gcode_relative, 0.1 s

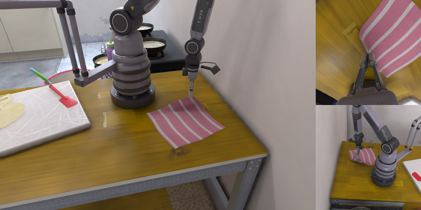R 266 40 84, 1 0 -100, 42 -91 0, 2. Camera 557 -656 549, -44 69 -57, 84 54 -1

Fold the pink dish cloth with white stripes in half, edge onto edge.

G91 G1 X4.1 Y-7.0 Z2.7 A0.0 B0.0 C3.4 S0.0
